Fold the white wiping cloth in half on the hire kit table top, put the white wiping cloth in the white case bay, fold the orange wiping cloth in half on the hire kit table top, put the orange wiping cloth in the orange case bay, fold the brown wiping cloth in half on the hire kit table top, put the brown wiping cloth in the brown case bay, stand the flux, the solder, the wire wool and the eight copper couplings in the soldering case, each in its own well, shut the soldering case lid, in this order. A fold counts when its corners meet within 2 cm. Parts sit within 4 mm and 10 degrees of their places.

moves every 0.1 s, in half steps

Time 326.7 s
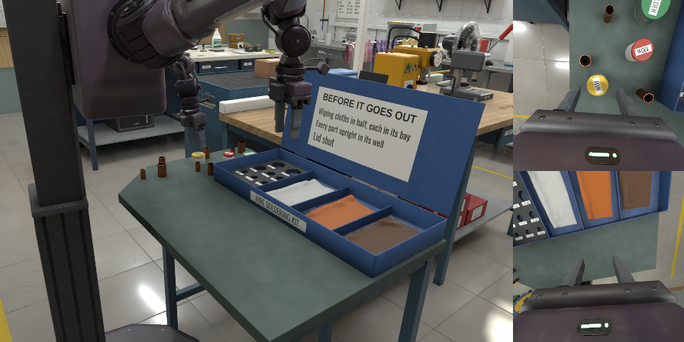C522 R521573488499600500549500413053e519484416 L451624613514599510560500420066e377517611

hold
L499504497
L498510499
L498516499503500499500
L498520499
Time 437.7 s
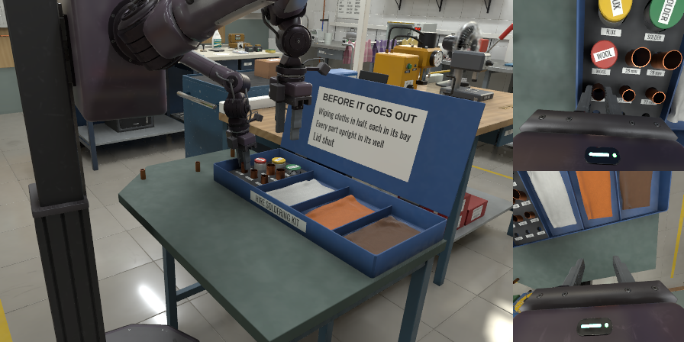C522 R521573488499600500549500413053e519484416 L495632582514598511560500420023e425534608

L498506499
L497506501
L497506501
L498506499
L498498499
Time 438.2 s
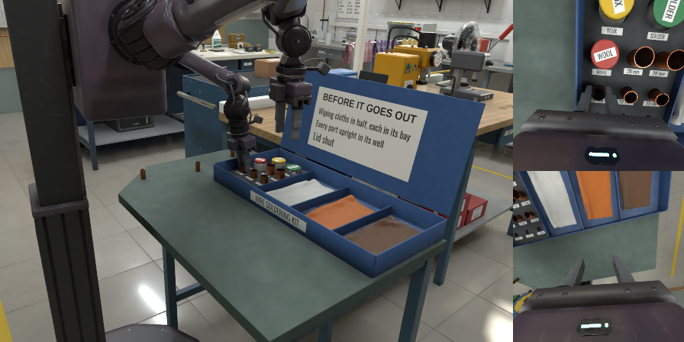C522 R521573488499600500549500413053e519484416 L495634583514598511560500420023e425535608

hold
hold
hold
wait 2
L498498499500500500507
hold
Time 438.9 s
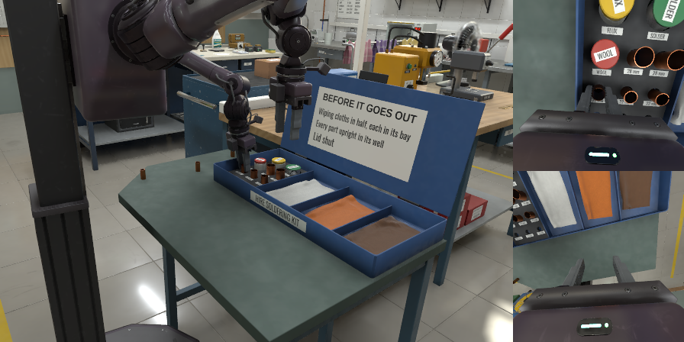C522 R521573488499600500549500413053e519484416 L495634583514598511560500420023e425535608

hold
hold
hold
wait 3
L499494497
L499486497
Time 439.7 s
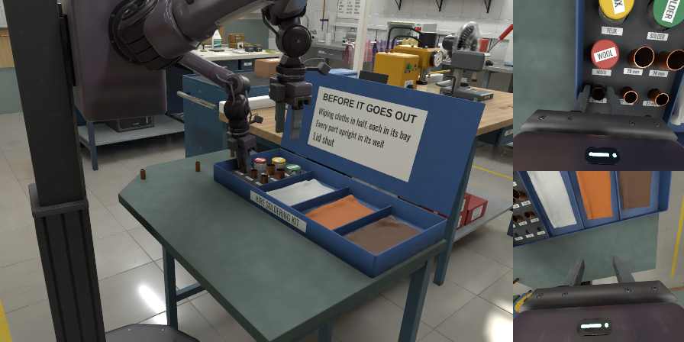C522 R521573488499600500549500413053e519484416 L495633582514598511560500420030e425534608

L498478499
L497470501
L498464499
L500460500
L498460508
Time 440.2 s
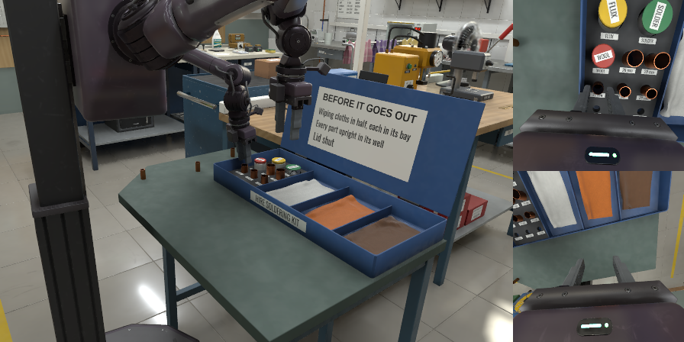C522 R521573488499600500549500413053e519484416 L495625582514598511560500420030e424531609

L492460521
L485468546
L478480569500500500506
L476488584e458482513
L474494587e459482512
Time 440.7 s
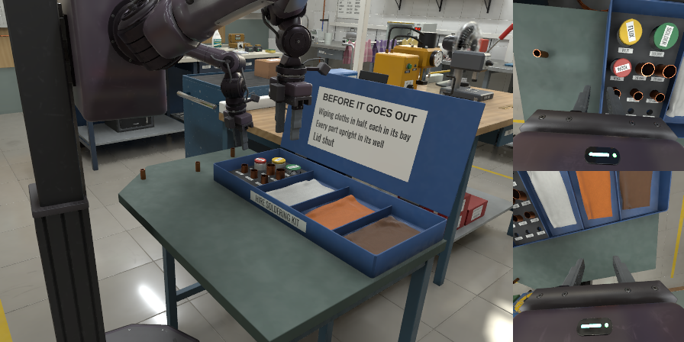C522 R521573488499600500549500413053e519484416 L491618597514598511560500420030e415526613

L472498591500498500500e463486509
L473498594
L477496591
L479498581
L481502568
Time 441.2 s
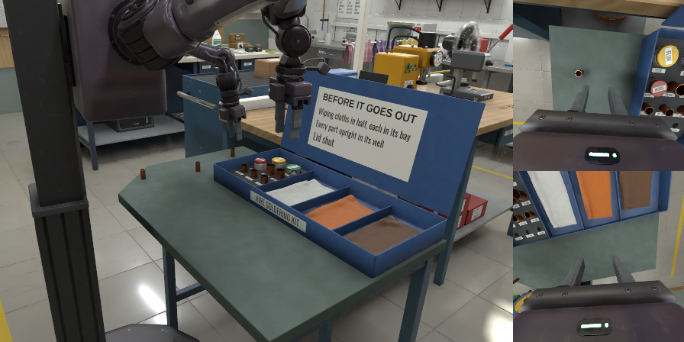C522 R521573488499600500549500413053e519484416 L485618622514598511560500420036e405524614

L482506556
L487514541500498500500
L492522527
L495524515
L497520507
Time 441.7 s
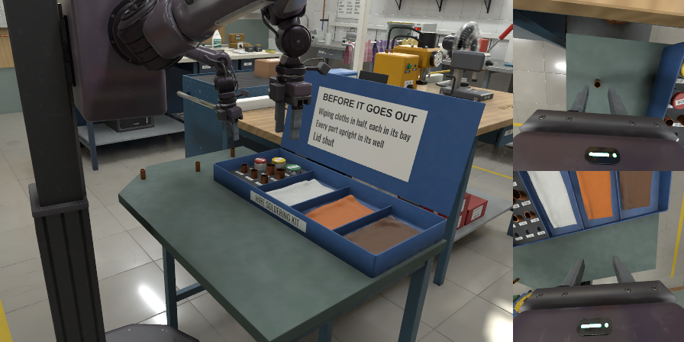C522 R521573488499600500549500413053e519484416 L482623633514599510561500421036e404525614

L497512501
hold
hold
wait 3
L499496497
hold
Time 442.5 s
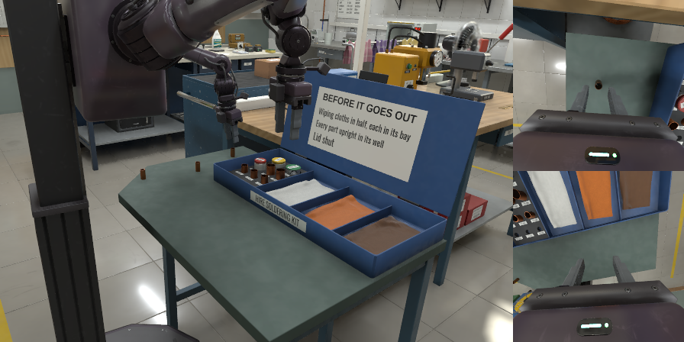C522 R521573488499600500549500413053e519484416 L482624633514598511561500421036e405526614

hold
L499498497
hold
L501500498
L501506498
L499512497500502500500
L498520499
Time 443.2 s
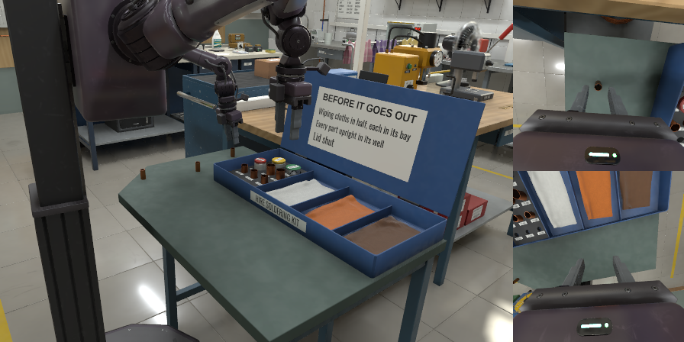C522 R521573488499600500549500413053e519484416 L482626633514598510560500420036e405526614

L498524499
L498524499
L498522499
L499520497e517504497
L499516497
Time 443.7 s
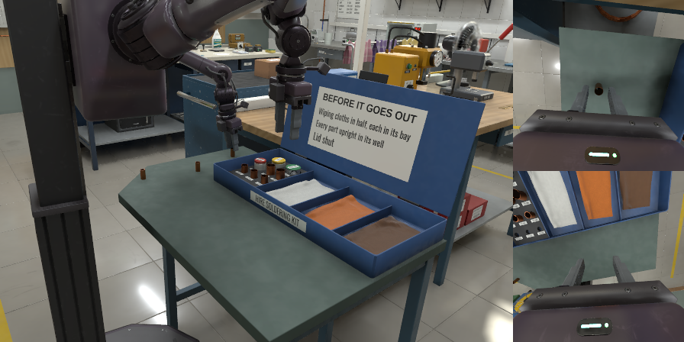C522 R521573488499600500549500413053e519484416 L482633633514599510560500420036e408529613

L499514497
L497514496
L498510499
L498506499
hold
